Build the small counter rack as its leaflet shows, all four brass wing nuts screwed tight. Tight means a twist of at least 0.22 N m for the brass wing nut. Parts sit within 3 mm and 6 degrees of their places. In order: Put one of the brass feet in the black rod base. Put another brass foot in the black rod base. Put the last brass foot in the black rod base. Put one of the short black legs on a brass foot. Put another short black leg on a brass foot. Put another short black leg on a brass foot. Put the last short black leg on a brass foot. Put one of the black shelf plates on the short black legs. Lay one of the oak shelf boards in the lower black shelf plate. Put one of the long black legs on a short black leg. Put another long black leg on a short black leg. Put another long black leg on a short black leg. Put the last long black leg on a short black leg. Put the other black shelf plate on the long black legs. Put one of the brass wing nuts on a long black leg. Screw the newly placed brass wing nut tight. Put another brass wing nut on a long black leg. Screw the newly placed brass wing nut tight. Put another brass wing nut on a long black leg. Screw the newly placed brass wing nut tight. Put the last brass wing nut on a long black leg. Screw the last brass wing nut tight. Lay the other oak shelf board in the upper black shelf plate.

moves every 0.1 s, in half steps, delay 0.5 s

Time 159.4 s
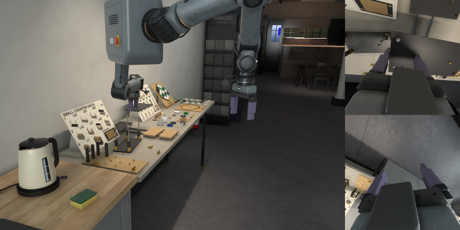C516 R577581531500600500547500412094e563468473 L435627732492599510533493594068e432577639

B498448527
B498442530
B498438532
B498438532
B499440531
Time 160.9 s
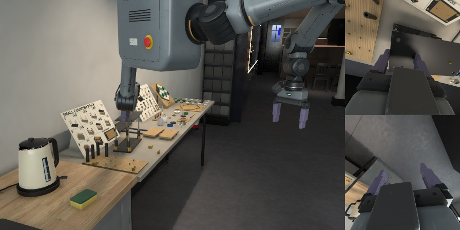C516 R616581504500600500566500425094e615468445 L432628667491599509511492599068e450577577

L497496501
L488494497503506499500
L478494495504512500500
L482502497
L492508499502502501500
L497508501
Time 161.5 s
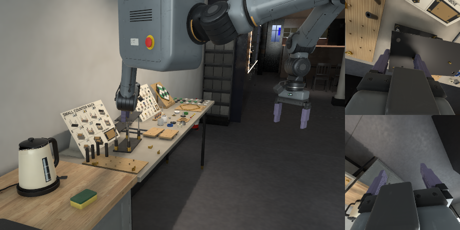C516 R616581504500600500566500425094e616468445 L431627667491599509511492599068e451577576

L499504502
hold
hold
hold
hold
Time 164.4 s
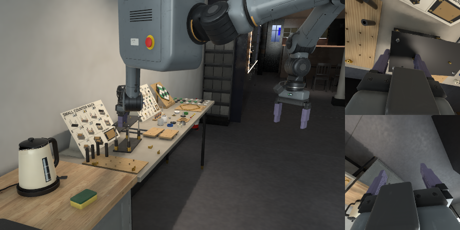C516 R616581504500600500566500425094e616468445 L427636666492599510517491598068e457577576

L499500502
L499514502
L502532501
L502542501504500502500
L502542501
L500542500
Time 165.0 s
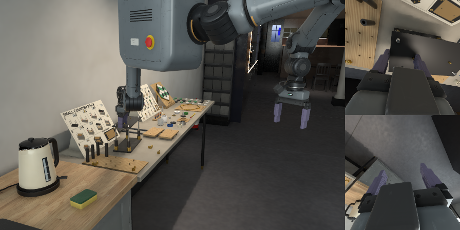C516 R616581504500600500566500425094e616468445 L427637666492599510517491598068e458577576

L501542503
L501538503504500502500
L499530502
L500524500
L500520500
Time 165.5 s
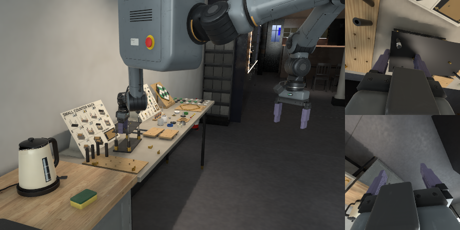C516 R616581504500600500566500425094e616468445 L427647666491599511517491598068e462577578

L501516503
L498512504500500500514
L499506502500500500510
hold
hold
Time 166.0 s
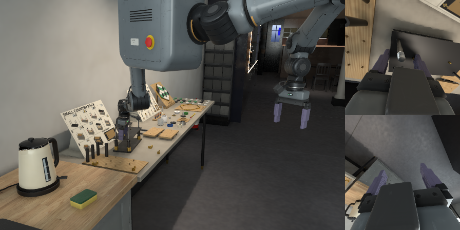C516 R616581504500600500566500425094e616468445 L427657666490599511517491598068e465577581

hold
hold
hold
hold
L500476500
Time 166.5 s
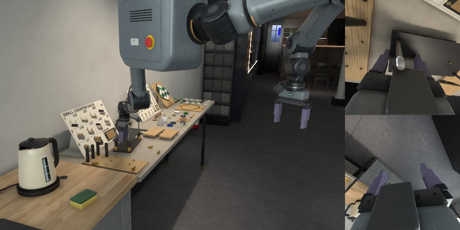C516 R616581504500600500566500425094e616468445 L427659666490599510517492598076e465577583

L500452500500500500460
L499436502500500500460
L500428500498500499469
L500420500
L500416500
L500418500
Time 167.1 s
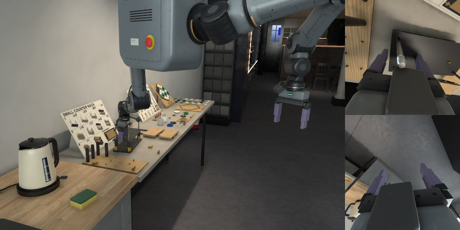C516 R616581504500600500566500425094e616468445 L427657666490599511517491598078e465577581

L497426501500500500500
L497446501500500500505
L500464500
L502480501
L499490502
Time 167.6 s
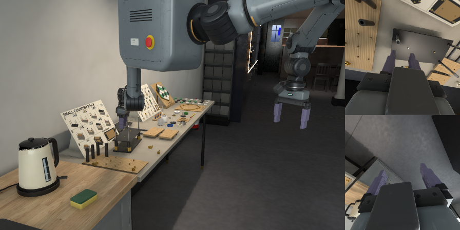C516 R616581504500600500566500425094e616468445 L427637666490599511517491598038e458577576

hold
L500498500
hold
hold
hold
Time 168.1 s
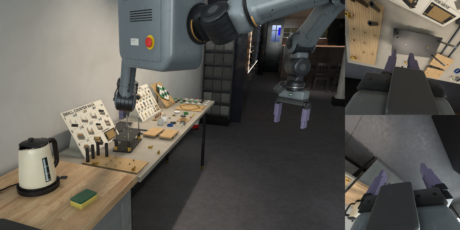C516 R616581504500600500566500425094e616468445 L427623666490599511517491598033e449577575

L504500502500502500500
L511502509502506501500
L524502519502514501500
L538502527503520503500
L552500535505526504500
L566500543507532505500
L582496552508538506500
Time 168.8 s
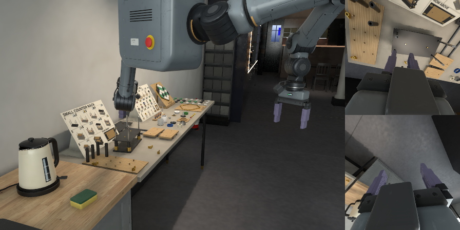C516 R616581504500600500566500425094e616468445 L427623667490599511517491598033e449577575

L598492557510546507500
L613490561512552507500
L627486563516556509500
L643478563519562510500
L659470561521568511500e541494532
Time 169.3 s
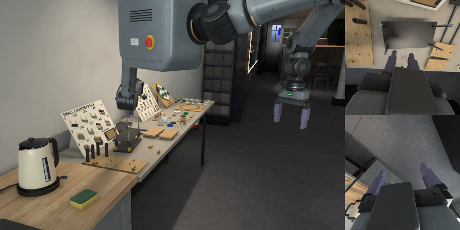C516 R616581504500600500566500425094e616468445 L440623675490598517538489592033e451577579

L672464556525572513500e544492534
L687456547529574514500e540492534
L695450533532578516500e537490535
L705444520536582518500e537486535
L710442502540582519500e537484535
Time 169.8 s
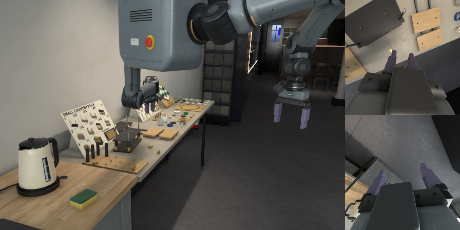C516 R616581504500600500566500425094e616468445 L472620692494594533579484560033e457576587

L711440484543584521500e538482538
L709440463545586521500
L705444442547586522500
L695452424551586524500
L685460407553588525500
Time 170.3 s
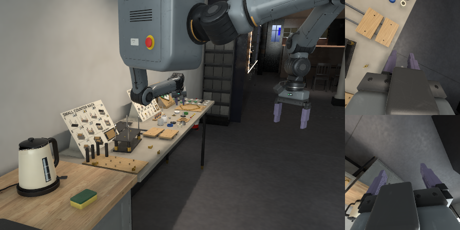C516 R616581504500600500566500425094e616468445 L523607703513582556599492488033e467573598

L675466394557588524500
L662472386562588524500
L642482380563588525500
L616496380563586525500e539456541
L590512386562584524500e535452541
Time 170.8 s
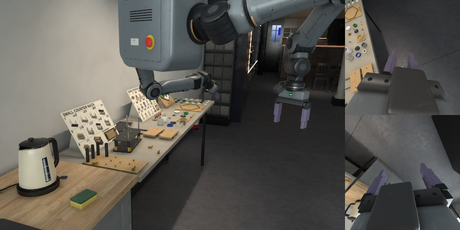C516 R616581504500600500566500425094e616468445 L580592692547561564559532426033e477567609

L563526399559580525500e534452536
L541536413557574524500e532454533
L520544432553570523500e528454531
L501550452552566522500e525452528
L484552471547562522500e521452526
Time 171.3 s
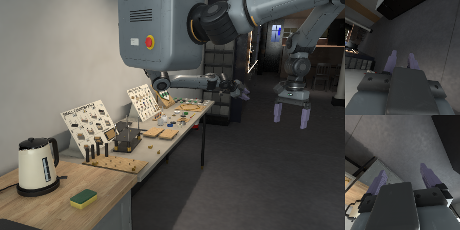C516 R617581504500600500566500425094e616468445 L621586661579545541483580443033e489556619

L472550488543556522500e519454526
L465546505539550521500e517456522
L461540516535544519500e516458520
L457536525531540520500e514462517
L455530533527536518500e511466515
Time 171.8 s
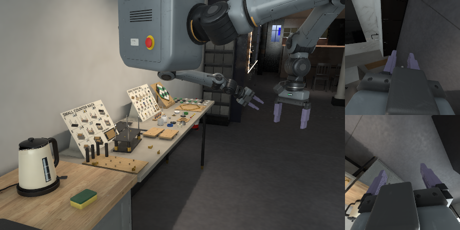C516 R616581504500600500566500425094e616468445 L631597640585551508448584516033e498544627

L458522538523530516500e510468513
L459516539520526515500e509470510
L464510534516522513500
L468508530512516512500
L476506527509512508500
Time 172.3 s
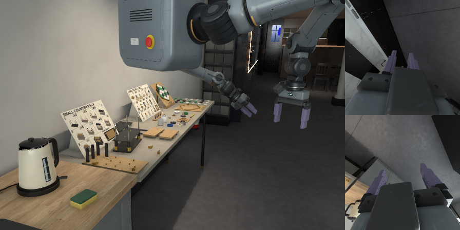C516 R616581504500600500566500425094e616468445 L621609641574567493453558566033e502532633

L483504519507510505500
L489502511505506504500
L495500507
L499498502
hold
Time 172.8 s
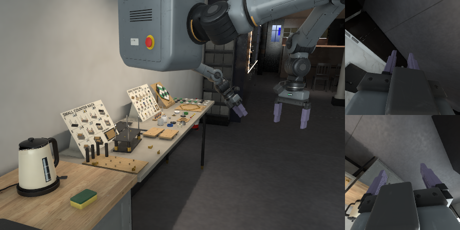C516 R616581504500600500566500425094e616468445 L611613651562578490465539585033e503525636

hold
hold
hold
hold
L501502498
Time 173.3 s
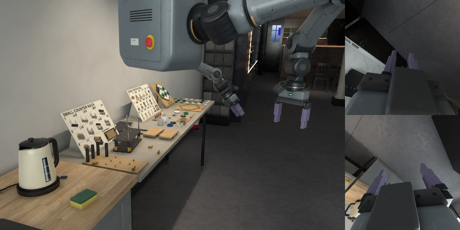C516 R616581504500600500566500425094e616468445 L608613654559580490468535588033e504523637

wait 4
R506498501501502498500
R520496500503504497500
R536494498508508492500
R551492498511512489500
R563488494512516488500
R576486491513520484500
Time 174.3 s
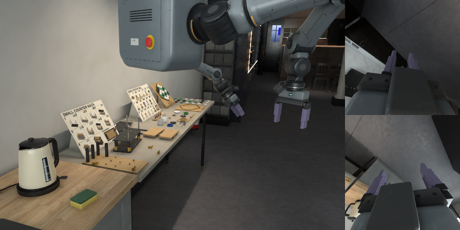C516 R617581504501600500566500425094e616468444 L608614654559580490468535588033e504524637

R582488487516524483500
R584492481518524484500
R582496481518524484500
R578502481518526484500
R571508482519526486500
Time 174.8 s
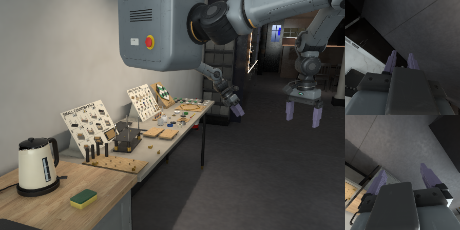C516 R630579503509599508557501418094e613471436 L608614654559580490468535588033e504524637

R559518488517524490500e471600472
R550526500516520494500e480588491
R544530510515518496500e483594504
R530534521514516497500e485598515
R520534530512512498500e489584521
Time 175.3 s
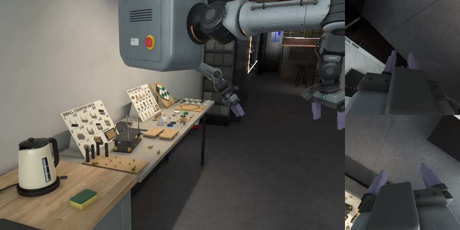C516 R652578498527594520537509408094e605488421 L608614654559580490468535588033e504524637

R516532535511508500500e493572527
R510528537508506501500e496562531
R507522535506504501500e498550530
R505516530504502500500e499536523
R502510520504500502500e499524517
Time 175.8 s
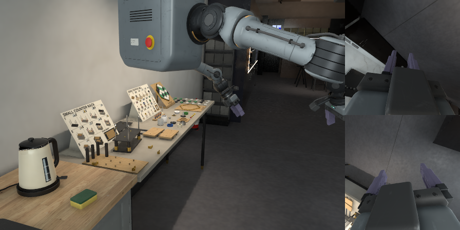C516 R664586501535589528521522405094e599515419 L608614654559580490468535588033e504524637

R502504512502500501500
hold
hold
hold
R500500500
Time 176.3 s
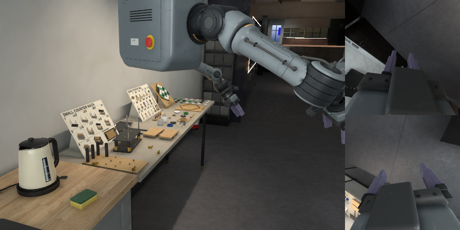C516 R666592510535588532517528406094e598531426 L608614654559580490468535588033e504524637

R499502506
R500506515502500501500
R499512528504500502500e500526522
R497516542506500502500e499538532
R496518559507500503500e502544546
R496518576507498503500e503548560
R489518597507494503500e505550574
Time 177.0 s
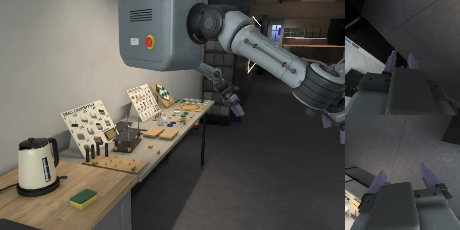C516 R666593511535588533517529406094e598533428 L608614654559580490468535588033e504524637

R481512616507490503500e506548587
R476502633507488503500e506544603
R469492650506486501500e508536614
R458480660505482498500e507526621
R449466665505478498500e505514626
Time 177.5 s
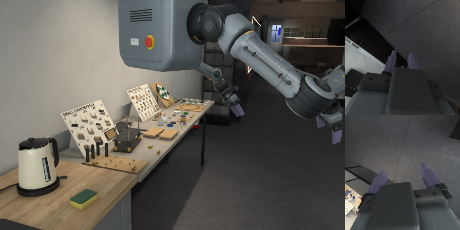C516 R665597525533587538517534408094e598543439 L608614654559580490468535588033e504524637

R442452667504474495500e502500629
R435442662503474493500e499488626
R429436650503474493500e496480618
R429434635501474492500e493474608
R433434617500476489500e492470596
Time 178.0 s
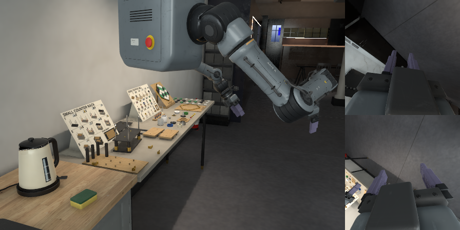C516 R657596563526584547528540413094e600553468 L608614654559580490468535588033e504524637

R439438598500480489500e490470580
R446448575499482491500e489474563
R457458556501486492500
R472472536501492494500
R487488516499496497500
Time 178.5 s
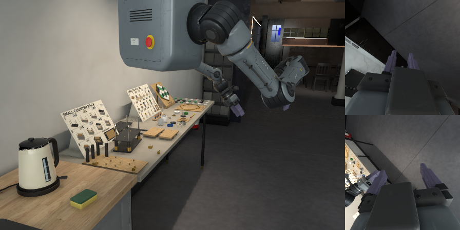C516 R639581605518582555551540424094e600550502 L608614654559580490468535588033e504524637

R496496505
hold
hold
B501502502
B503509511
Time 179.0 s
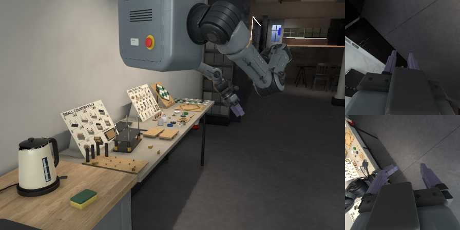C516 R626568624517580557565535432094e597543518 L608614654559580490468535588033e504524637

B507519524
B511529537
B513538548
B515545558
B517551565
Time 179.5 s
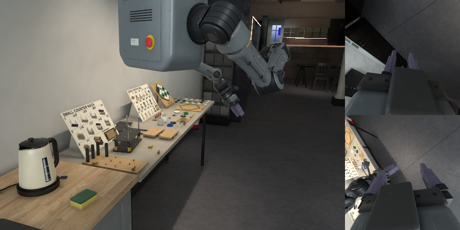C516 R625567626516581557566534433094e597542519 L607614655559580490467535588033e504524637

L497500501 B518555571
B519558574
B519558574
B518556572
B517553568
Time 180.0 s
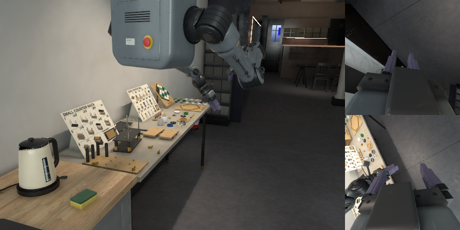C516 R596567666506581559576534445094e588542551 L573614692560580501452535581033e478524654

B515548561
B513541553
B511532542
B509523530
B505513517
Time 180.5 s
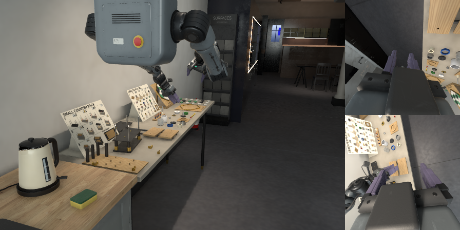C516 R535567718489581558588534469094e560542605 L506613736557580517432535564033e426524673

hold
hold
hold
hold
hold
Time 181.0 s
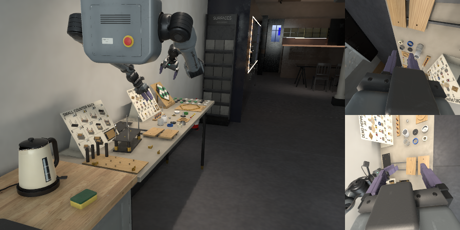C516 R493567740480581556592534483094e534542636 L462613753554580526422535552033e389524678

hold
hold
R500504500 L500504500
R500514500e500514500 L500514500e500514500
R500526500e500526500 L501526498e498526499
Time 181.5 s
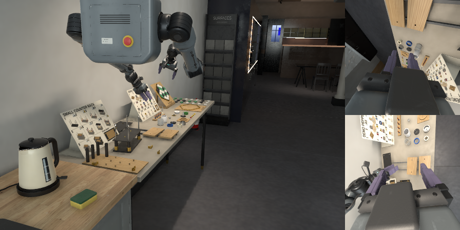C516 R493567740480580556592534484094e532542637 L461614753554580526422535552033e387524678

R501536498e500536500 L501536498e500536500
R500542500e501540498 L500542500e503540499
R500550500e502544496 L500550500e507546499
R500546500e501542498 L500546500e504542500
R500540500e500540500 L500540500e500540500
R500538500e500538500 L499538502e498538499
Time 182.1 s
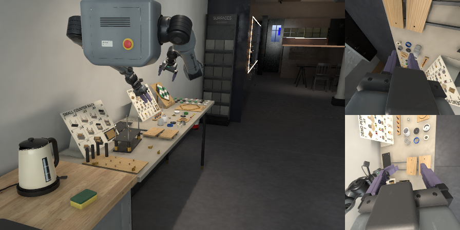C516 R493571740480581556593534484094e532546637 L461618753554580526422535552033e387527678

R500536500e500538500 L500538500e497538501
R502538501e499540502 L500538500e497540501
R500542500e500542500 L497542501e500544500
R500542500e500542500 L500542500e500542500
R500542500e500542500 L503540499e500540500
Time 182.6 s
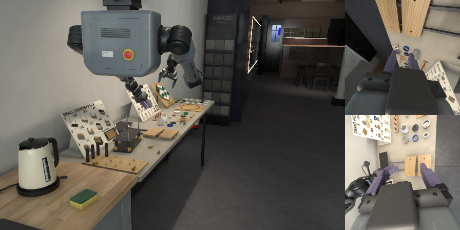C516 R493584740480580556592534484094e533557636 L461630753554580526422535552033e388538678

R500540500e500540500 L500538500e500540500
R500540500e500540500 L497540501e500540500
R500542500e500542500 L500542500e502542501
R500542500e500542500 L502542501e500542500
R500540500e500542500 L500542500e500542500
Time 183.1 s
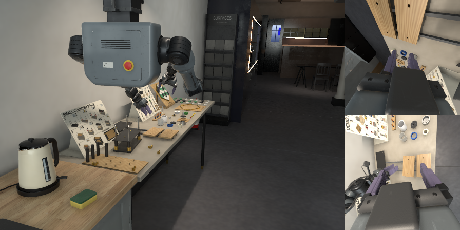C516 R493595740480581556592534484094e533568637 L461642753554580526422535552033e388550678

R500538500e499540502 L500538500e497540501
R500536500e499540502 L500536500e496538500
R500532500e498538504 L500532500e495536502
R500522500e498528504 L500522500e495528502
R500510500 L500510500e497514501
